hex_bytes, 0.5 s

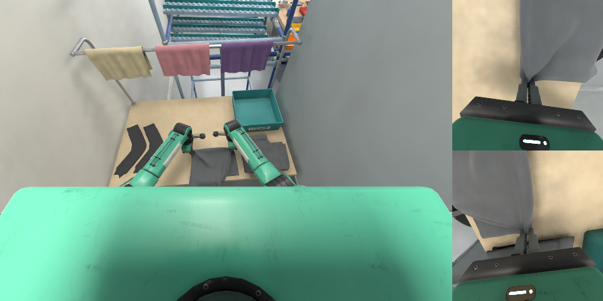R 34 824 449, 1 100 -3, -8 3 100, 6. L -214 825 430, 0 100 -2, -2 -2 -100, 4. Base. Head 0 62. Camera 900, 0 88 47, 100 0 0

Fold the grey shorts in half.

80CA109A885D7FB7FFF607C660799B7B7806802F22800800800800800
